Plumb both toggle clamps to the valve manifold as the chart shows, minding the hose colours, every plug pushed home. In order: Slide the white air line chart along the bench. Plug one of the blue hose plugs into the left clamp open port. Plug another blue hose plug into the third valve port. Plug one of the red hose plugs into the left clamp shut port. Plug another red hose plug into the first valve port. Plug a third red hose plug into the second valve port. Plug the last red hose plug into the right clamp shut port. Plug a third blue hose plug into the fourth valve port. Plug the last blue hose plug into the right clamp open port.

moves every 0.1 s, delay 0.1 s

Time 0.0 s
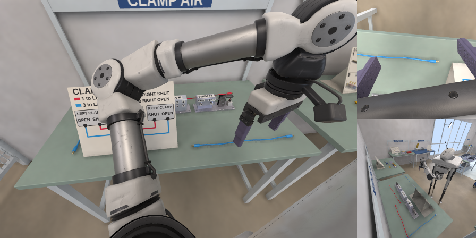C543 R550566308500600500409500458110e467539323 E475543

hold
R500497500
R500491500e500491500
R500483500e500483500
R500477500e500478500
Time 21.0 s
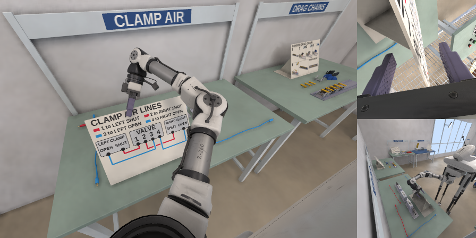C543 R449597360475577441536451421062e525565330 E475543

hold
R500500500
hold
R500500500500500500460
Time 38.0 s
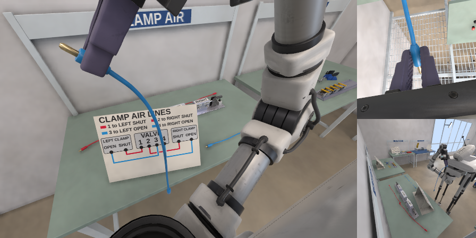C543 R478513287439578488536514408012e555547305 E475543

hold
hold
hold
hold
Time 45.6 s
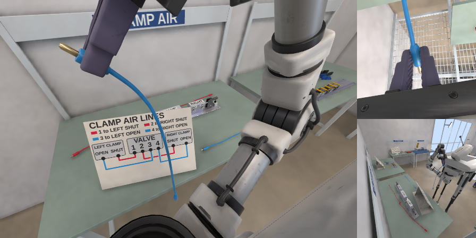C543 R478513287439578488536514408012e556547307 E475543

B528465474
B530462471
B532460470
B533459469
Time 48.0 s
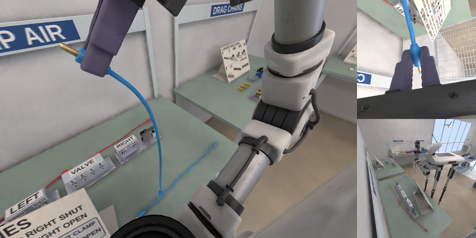C543 R478513287439578488536514408012e555547305 E475543

hold
hold
hold
hold
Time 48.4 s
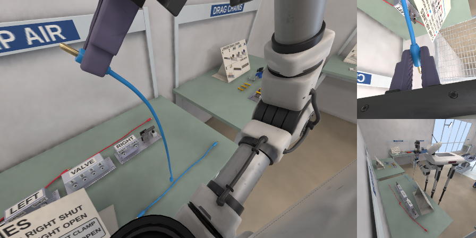C543 R478513287439578488536514408012e555547305 E475543

hold
R502504509503498499500
R505509520507496499500e499509506
R506515532511495499500e508512498
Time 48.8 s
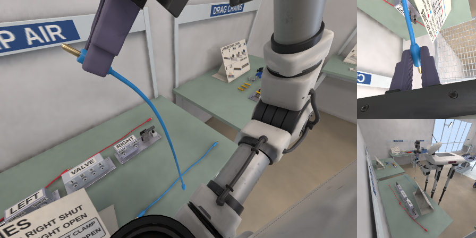C543 R479514289440579489538517409012e554549307 E475543

R505521539514493498500e516512488
R498528542516491498500e518512485
R489534541517491497500e517510484
R478539531514494496500e514503485
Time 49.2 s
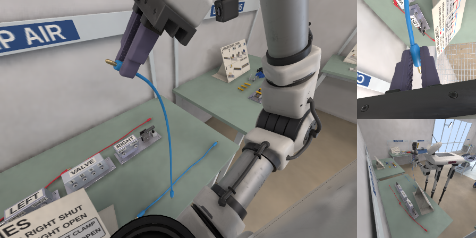C543 R479524306442582499549533420012e561554301 E475543

R469542517510496494500e504500495
R460541502505499492500e492493507
R453538492501501491500e483484512
R451535486499503490500
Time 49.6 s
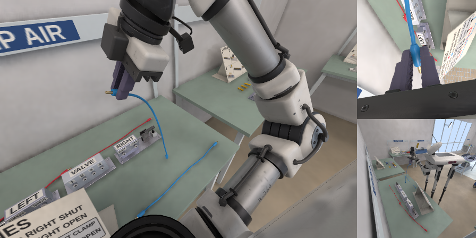C543 R465542312451587506557537426012e558551302 E475543

R450534484498504490500e468475521
R450534483497505491500e462472522
R450535482496505491500e454477525
R451536481496505490500e441493536
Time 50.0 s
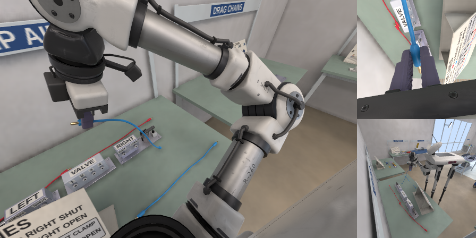C543 R443558305465594505557525422012e542540312 E475543

R452536482496505490500e432505540
R452536483495506490500e431504533
R453536483494507490500e430507526
R456537483494508489500e433507518
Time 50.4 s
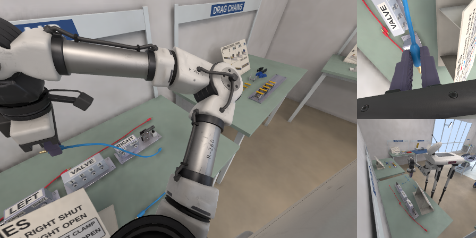C543 R422573298481598500553510416012e512542327 E475543

R458539485493509488500e438504510
R461541486491511487500e443505505
R464542487489513487500e447511503
R469543489487515487500e454519503
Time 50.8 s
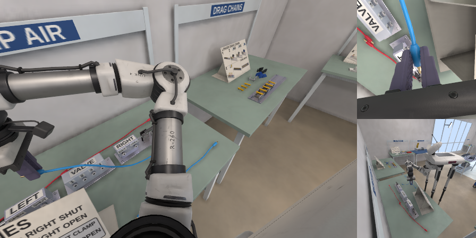C543 R405591292500599489540490409012e486545330 E475543

R473544491486517487500e462526503
R476544491485519488500e470531503
R477543489485521490500e478533504
R479543487487523494500e488533505
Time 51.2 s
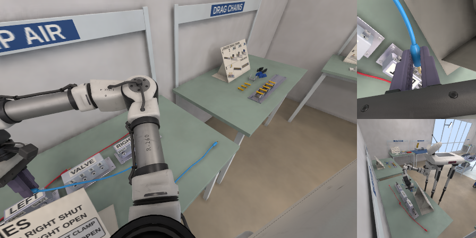C543 R393610287512593466511464407012e472557332 E475543

R482543484489525497500e498531505
R484540481491526499500e505527505
R485537480493527501500e507522504
R483533480496527502500
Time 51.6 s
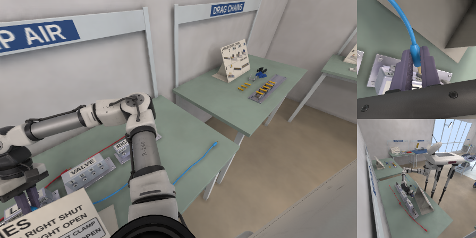C543 R384631279498585448471450418012e472570333 E475543

R482529480497527502500
R481521482499525502500
R482515485500522502500e494492498
R485510489500517501500
